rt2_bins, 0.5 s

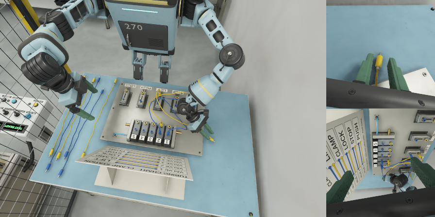R 622 -83 336, -9 36 -93, -97 -24 1, 110. L 543 420 32, 39 73 -56, 88 -47 0, 28. Base. Camera 944 226 911, -51 -7 -86, -15 99 1

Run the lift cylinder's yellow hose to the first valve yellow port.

0 128 128 128 128 128 128 0 131 134 110 129 126 119 189 128 128 128
